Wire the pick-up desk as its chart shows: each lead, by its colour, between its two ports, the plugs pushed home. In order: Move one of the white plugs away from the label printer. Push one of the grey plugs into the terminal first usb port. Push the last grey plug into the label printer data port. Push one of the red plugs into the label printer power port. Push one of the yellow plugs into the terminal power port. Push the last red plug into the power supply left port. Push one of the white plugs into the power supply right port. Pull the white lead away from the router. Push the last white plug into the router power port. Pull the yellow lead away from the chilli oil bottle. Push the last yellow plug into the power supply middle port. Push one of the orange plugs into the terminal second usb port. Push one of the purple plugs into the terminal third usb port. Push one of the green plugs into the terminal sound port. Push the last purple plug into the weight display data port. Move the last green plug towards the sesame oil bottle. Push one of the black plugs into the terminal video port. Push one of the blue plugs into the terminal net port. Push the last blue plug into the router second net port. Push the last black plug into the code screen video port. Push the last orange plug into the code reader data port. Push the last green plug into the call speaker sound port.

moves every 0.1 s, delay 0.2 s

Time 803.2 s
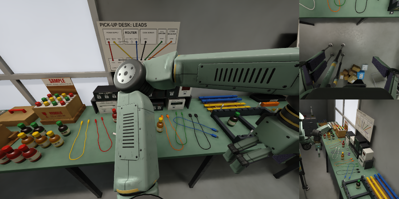C533 R572572277500600500600500502120e494531319 E499533

hold
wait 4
R500500498499500500500
R500501495497499500500
R500502491494498500500e496500500
R500503488492497499500e494499499
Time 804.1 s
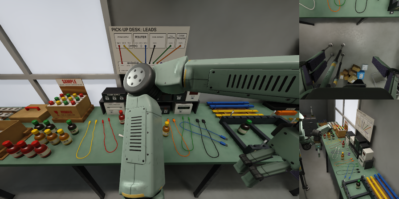C533 R573572275500600500600500500120e496531319 E500533

R500502484490496499500e493500500
R500501479487495499500e492501500
R501499476484494499500e491502500
R502497474482492499500e489502500
R504494471479490499500e488502500
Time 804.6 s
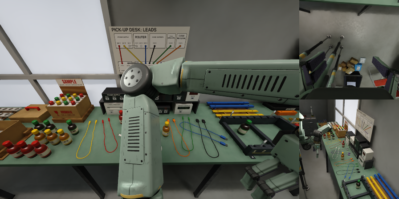C533 R573574266502598481600499507120e492531318 E500533

R506490469477488499500e486502500
R508486469475486500500e486503500
R511480470472483500500e484504499
R515474474471481500500e482504499
R519469480469478501500e482504499
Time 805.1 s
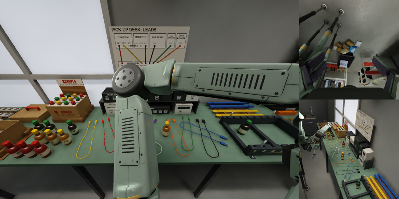C533 R575570252510586449597504526120e487531318 E500533

R524464487467475502500e481504498
R529460496465472503500e479504496
R533459508465470505500e479505496
R536460523464468506500e479505496
R537464538463466507500e478505495
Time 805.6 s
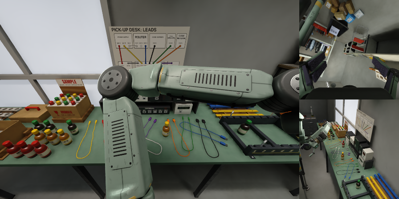C533 R587552242537547420578531554120e477532316 E500533

R535471552463464509500e477505494
R531480566462462511500e476506493
R525489575461460512500e475506492
R514498574461462513500e476506491
R502504564462465513500
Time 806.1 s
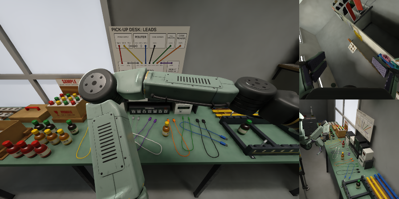C533 R605535264580507441531579553120e466533312 E500533

R492508550463468514500e477507491
R482511534464470514500e478506489
R473513518467473514500e477507489
R466507504471477512500e477509489
R461495494477481510500e477507486
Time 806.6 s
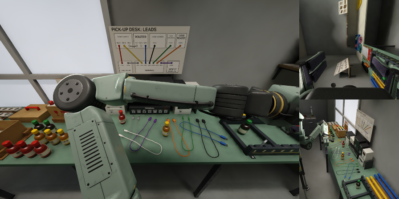C533 R604538295599511499489598486120e452537306 E500533

R458483486484484506500e477506484
R457478483488486503500e478507484
R453483500483482504500e478510484
R450498538471474507500e481511486
R446517579457464509500e486512493
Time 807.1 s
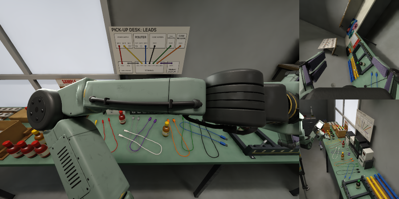C533 R582533291593528524488585448120e439541297 E500533

R439537602449458510500e490512497
R430552600447456511500e492512498
R420558585450457511500e491511496
R403560574454456511500e486513490
R383555566465456510500e478517479
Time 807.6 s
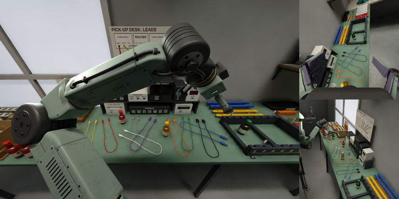C533 R554546328565565538526529408120e434548295 E500533

R378542553480461509500e474520471
R381531538490467508500
R390526524495472508500
R400524512496475507500
R407523503496477507500
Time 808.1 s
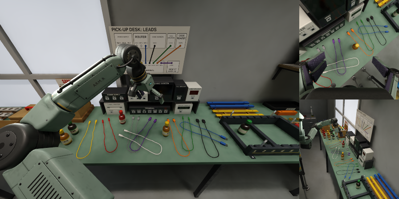C533 R496571359531591528581490443120e423558284 E500533

R415521496496480506500
R423520490496482506500e489515474
R433519487496484505500
R443517486496485504500
R450515484496487503500
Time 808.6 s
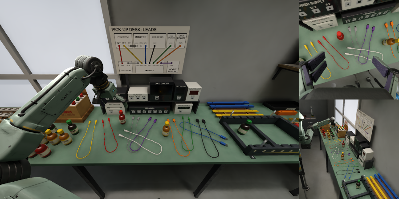C533 R449583359511595528598495479120e414567267 E500533

R461512486497490503500
R470510488498493502500
R480507492498495502500
R488504495
hold
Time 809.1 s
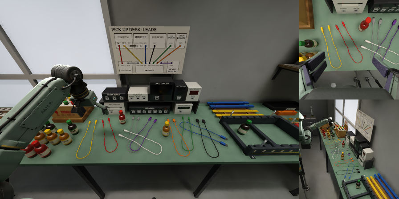C533 R424591351501597523600499500120e411572257 E500533

R499500499500499500500
R500500500
hold
R501501501500499500460
R510508505500492501460e501492500
